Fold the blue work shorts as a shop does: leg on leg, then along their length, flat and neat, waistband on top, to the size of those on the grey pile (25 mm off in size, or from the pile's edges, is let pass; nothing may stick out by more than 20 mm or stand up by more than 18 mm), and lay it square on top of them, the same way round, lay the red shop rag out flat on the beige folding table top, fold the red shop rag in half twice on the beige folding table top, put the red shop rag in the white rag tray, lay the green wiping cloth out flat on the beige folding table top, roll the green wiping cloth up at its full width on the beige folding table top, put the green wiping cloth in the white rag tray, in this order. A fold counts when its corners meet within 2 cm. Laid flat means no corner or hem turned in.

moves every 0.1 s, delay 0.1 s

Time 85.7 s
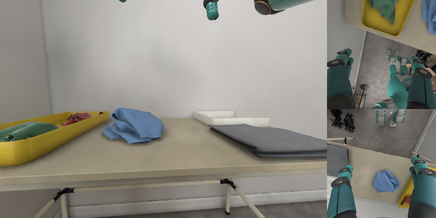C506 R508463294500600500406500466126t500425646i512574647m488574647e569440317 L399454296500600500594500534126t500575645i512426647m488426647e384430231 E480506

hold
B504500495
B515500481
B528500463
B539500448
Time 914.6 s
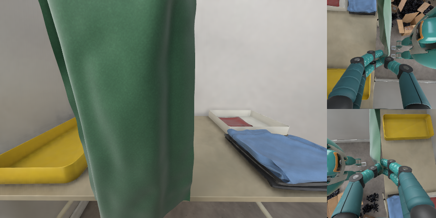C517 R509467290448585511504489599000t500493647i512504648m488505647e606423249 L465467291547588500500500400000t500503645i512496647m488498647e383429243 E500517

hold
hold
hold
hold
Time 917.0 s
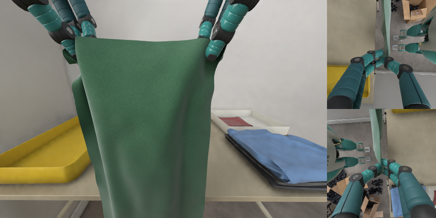C517 R515494292472596500501500600000t500493646i512504648m488505647e599426259 L470494292528596500500500400000t500503645i512496647m488498646e390430253 E500517

R506523500500500494500e493501506 L505524500500500505500e513499511
R506523500500500495500 L505524500501500505500
R507524501500500495500 L506523501501500505500
R507525501500500495500 L507524501500500505500
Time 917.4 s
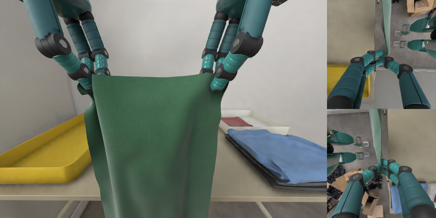C517 R518505292480598500501500600000t500493646i512504648m488505647e596428262 L473505292520598500499500400000t500503645i512496647m488498646e396430258 E500517

R506524501500500495500 L508523501500500506500
R506522501500500494500e491502507 L507522501500500505500
R506519500500500495500 L506520500500500504500
R504515500500500497500 L504516500500500504500
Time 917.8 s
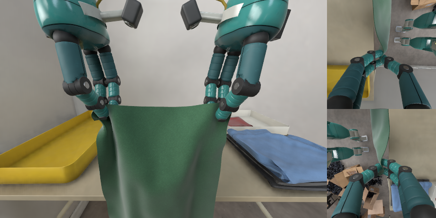C517 R521515293489599500501500600000t500493646i512504648m488505647e593430265 L475515292512599500499500400000t500503645i512496647m488498646e403431265 E500517

R504512500500500497500 L502512500
R503506500 L501507500
hold
L500500500500500501500
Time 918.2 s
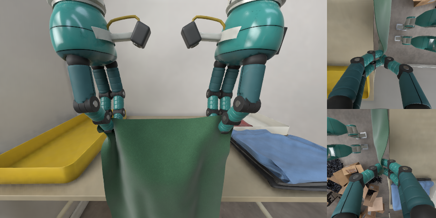C517 R523520292492600500501500600000t500493646i512504648m488505647e591431267 L476520293509600500499500400000t500504645i512496647m488498646e407433268 E500517

R500500500
hold
hold
hold
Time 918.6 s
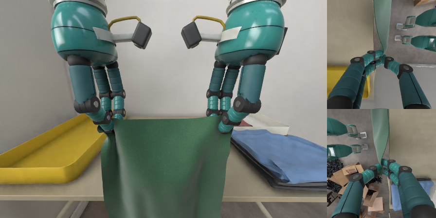C517 R523520293492600500501500600000t500493646i512504648m488505647e591431267 L476520293509600500499500400000t500504645i512496647m488498646e407433268 E500517

hold
R500504500499500500500e503507504 L500504500e498506504
R500514500498500500500e510527514 L501513501498500500500e491526514
R500523501498500500500e516546523 L500523501e485546523
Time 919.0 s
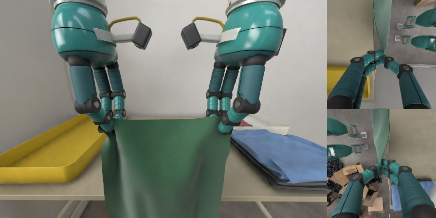C517 R523521292492600499501501600000t500493646i512504648m488505647e592432268 L477521293509600499499499400000t500504645i512496647m488498646e407433269 E500517

R500526502499500500500e518554524 L500527501499499500500e484554524
R500525500e515552520 L500525500e486552521
R500519499e511542515 L500518500e490542515
R500517499e508538512 L500516499e493537513
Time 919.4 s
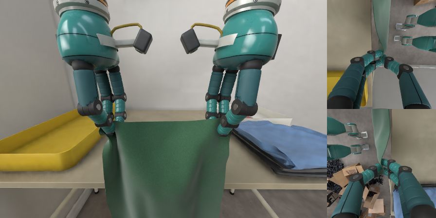C517 R524521294492600497501503600000t500493646i512504648m488505647e599443279 L478521295509600497499497400000t500503645i512496647m488498646e402444281 E500517

R500515500e506535511 L500515500e495535511
R500515500e505534510 L500515500e496534510
R500515500501500500500e505535509 L500516500501500500500e497534510
R500516500e504539509 L500516500e497539510
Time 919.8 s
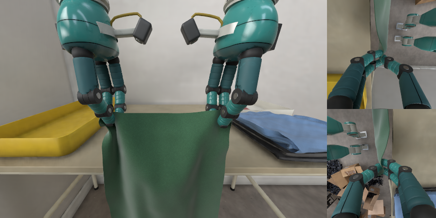C517 R525516299492600498502502600000t500493646i512504648m488505647e603447289 L478516300509600498499498400000t500503645i512496647m488498646e400448292 E500517

R500514500501500500500e503540509 L500514500501500500500e498540510
R500507500501500500500e501535508 L500507500501500500500e500535508
R500501500501500500500e500523505 L500501500e501522505
hold
